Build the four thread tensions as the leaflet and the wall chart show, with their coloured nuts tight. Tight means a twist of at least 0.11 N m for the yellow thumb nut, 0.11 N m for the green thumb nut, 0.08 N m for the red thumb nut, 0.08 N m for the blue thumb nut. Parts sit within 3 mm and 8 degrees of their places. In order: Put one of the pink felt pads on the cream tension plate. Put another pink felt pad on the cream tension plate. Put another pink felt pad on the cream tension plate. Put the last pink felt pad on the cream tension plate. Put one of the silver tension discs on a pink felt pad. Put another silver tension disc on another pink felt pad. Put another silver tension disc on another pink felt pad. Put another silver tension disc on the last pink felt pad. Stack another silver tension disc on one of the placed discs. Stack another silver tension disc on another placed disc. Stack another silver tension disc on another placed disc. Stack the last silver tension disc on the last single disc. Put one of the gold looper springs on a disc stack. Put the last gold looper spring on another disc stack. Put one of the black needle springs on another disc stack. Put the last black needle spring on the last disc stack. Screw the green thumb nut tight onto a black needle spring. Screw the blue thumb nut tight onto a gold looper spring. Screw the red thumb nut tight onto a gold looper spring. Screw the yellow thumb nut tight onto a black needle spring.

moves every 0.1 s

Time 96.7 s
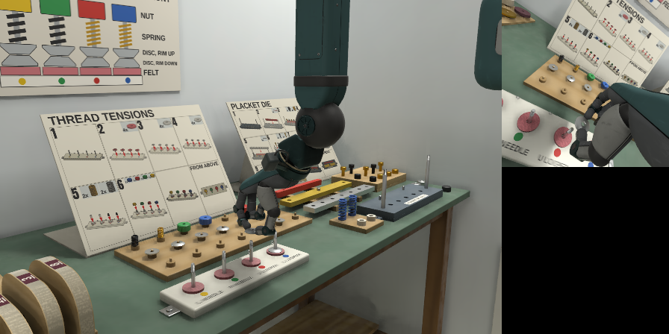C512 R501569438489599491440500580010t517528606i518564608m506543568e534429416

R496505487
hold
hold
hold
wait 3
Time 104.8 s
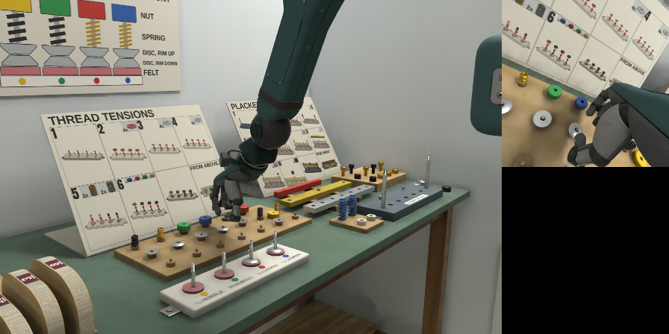C512 R486575478487599493451500587021t516522606i517572608m506543574e539447425

R500505500
R500510500
R500512500
R500511501
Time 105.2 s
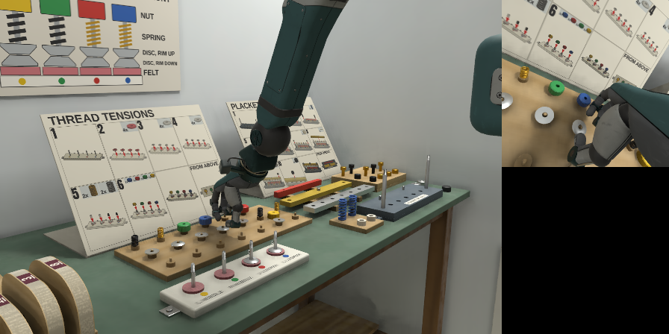C512 R486579478487599493451500587021t516522606i517572608m506543574e539450425

R500509501
R500506501500500500500
R500504501
hold
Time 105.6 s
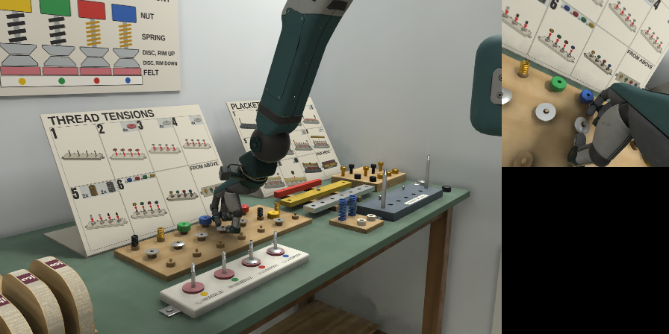C512 R486581478487599493451500587021t516522606i517572608m506543574e538453425

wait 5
Rt501505500i500495500
hold
Ri501495500
Rt500502500i500495500
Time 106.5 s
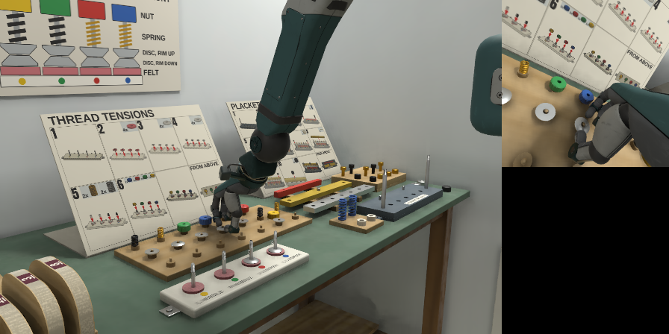C512 R486581478487599493451500587014t517526607i517567608m506543574e538453426

Ri500495500
Rt500502500i500495500
Rt501503500i501495500
Rt500500499i500499500
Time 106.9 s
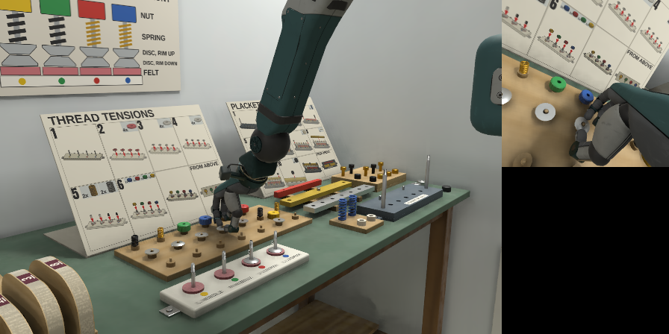C512 R486581478487599493451500587011t517527607i518563608m506543574e538453426

Rt500502499i500498499m500500499
Rm500500497
Rt500503499i500497499
Rm500500497
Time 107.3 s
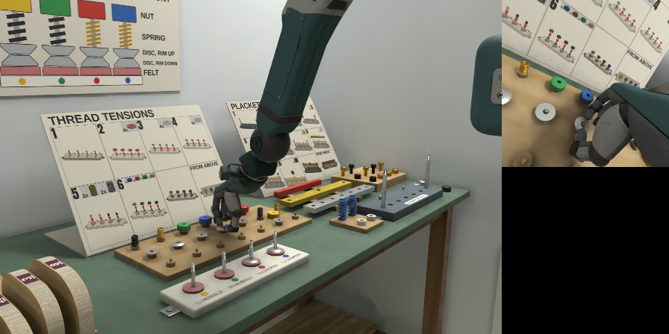C512 R486581478487599493451500587010t517528607i518563608m506543572e538453425

hold
Rm500500497
hold
R500498500
R500493500e500493500
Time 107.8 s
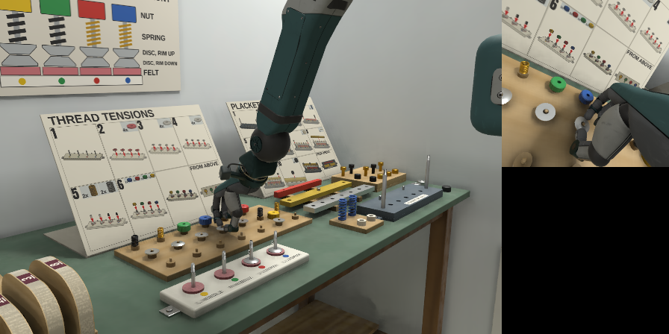C512 R486581478487599493451500587010t517528607i518563608m507543568e538453425

R500487500e500487500
R500486500e500486500
R501492500
hold
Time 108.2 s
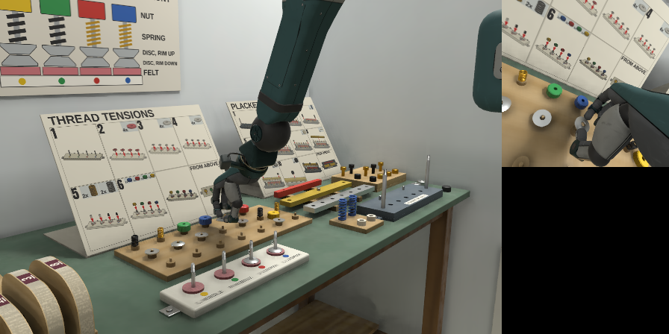C512 R486576478487599493451500587010t517529607i518563609m507543568e538448425

R500500500
hold
hold
R500496492500499500500
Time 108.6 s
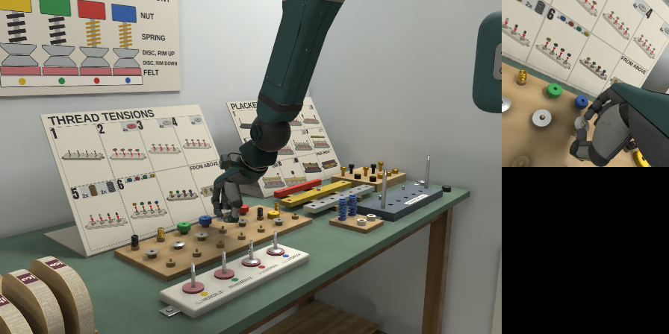C512 R486576478487599493451500587010t517529607i518563609m507543568e538448425

R501492483500498500500
R501487474499497500500
R500483467499496499500
R499481460499495499500
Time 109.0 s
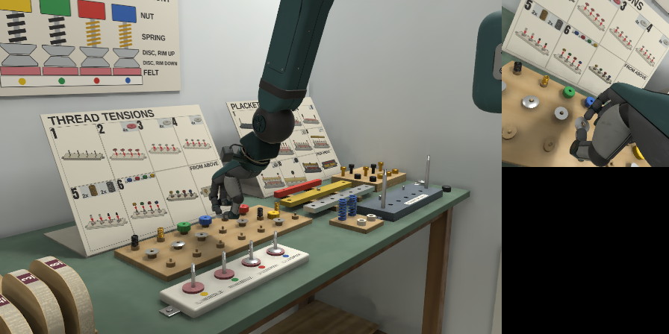C512 R486570466488599492446501584010t517529607i518563609m507543568e537439422

R498482455499494500500
R499485452499494500500
R502490451499493499500
R505498450499493499500
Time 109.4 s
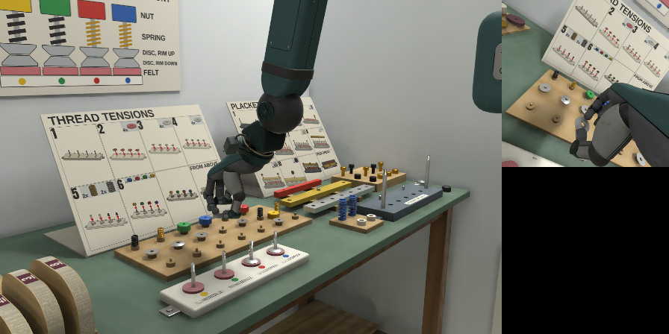C512 R487564445490599490438501579010t518529607i518563609m507543568e534429414

R505505451500493500500
R504510455500493501500
R504512461500493501500
R504511470500495500500
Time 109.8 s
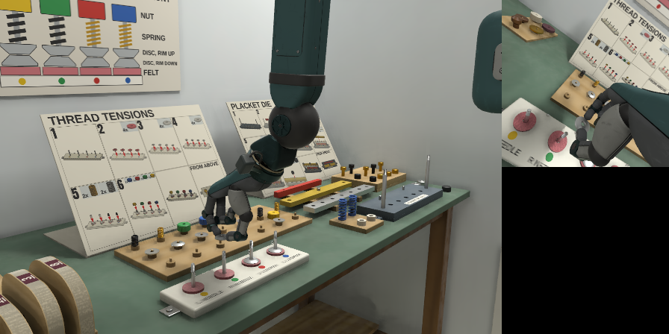C512 R489568428490599490431500572010t518529607i518563609m507543568e529429408

R503509479500496500500
R500505489
R499502496t499501499i501496497m500501499
hold
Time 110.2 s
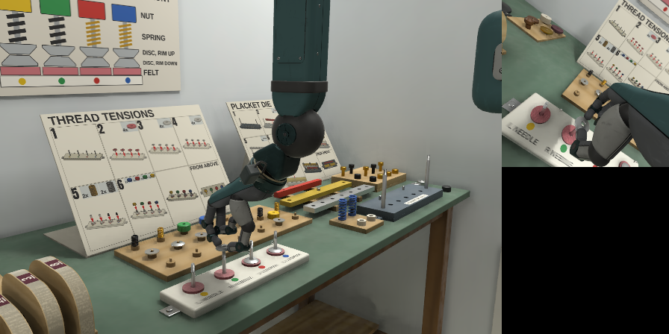C512 R490570424490599490429500570010t517529607i518563608m507544567e527431406

hold
hold
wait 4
R501501500
R501502500
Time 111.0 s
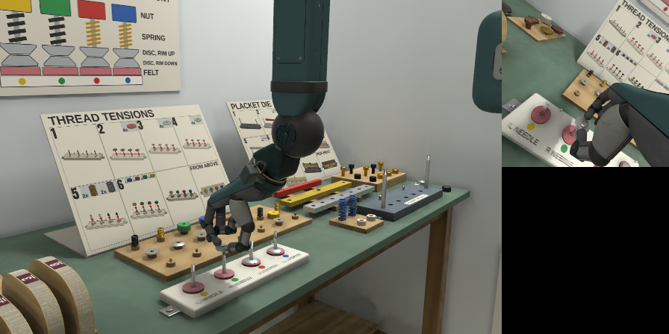C512 R490570424490599489429500571010t517528607i518563607m507544567e527431406

R500502500
R500503500
R500503500e500504500
R500503500e501504500
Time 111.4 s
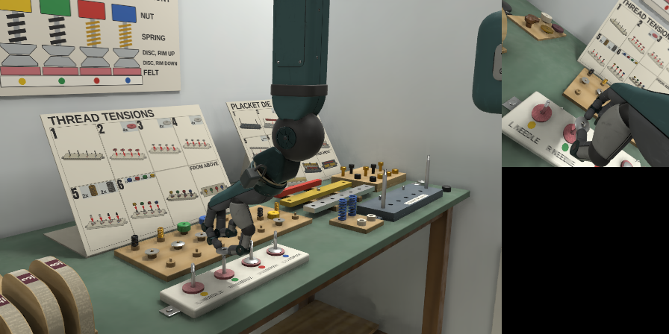C512 R490572424490599489429500571010t517528607i518563607m507544567e526432406

R500504500e501504500
R500504500
R500504500e500505500
R500505500e500505500
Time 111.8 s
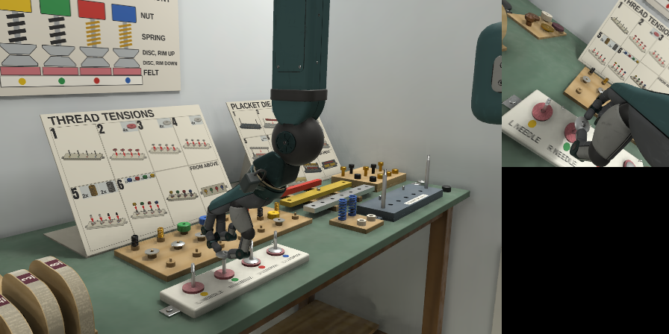C512 R490573424490599489429500571010t517528607i518563607m507544567e526434406

R500505500e500506500
R500505500e500505500
R501505500e500505500
R501505500e500505500
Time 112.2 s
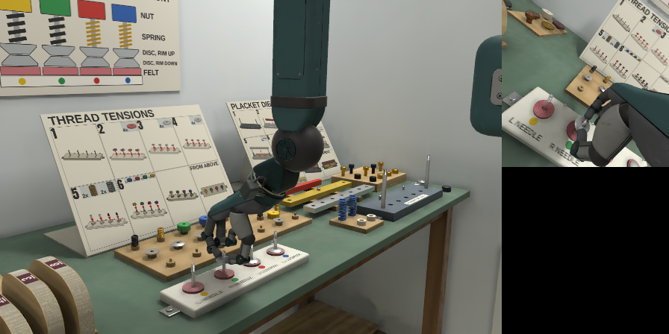C512 R490575424490599489429500571010t517528607i518563607m507544567e526436406

R500505500e500505500
R500505500e500505500
R500504500e500505500
R500504500e500504500
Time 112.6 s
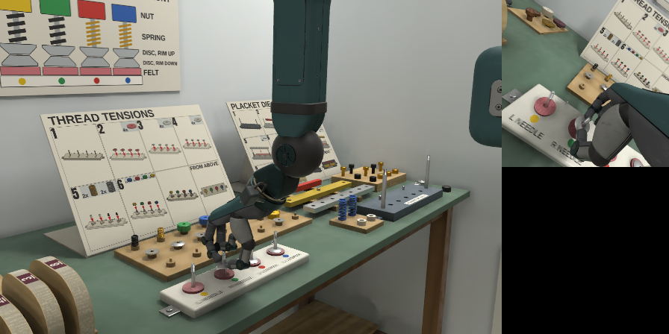C512 R490578424490599489429500571010t517528607i518563607m507544567e526439406

R500504500e500504500
R500503500
R500503500
Re500503500
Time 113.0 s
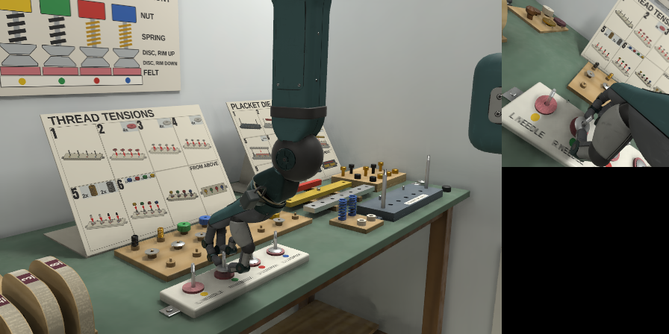C512 R490579424490599489429500571010t517528607i518563607m507544567e526440406

R500502500
Rt500502499i500496500
R500501500
hold
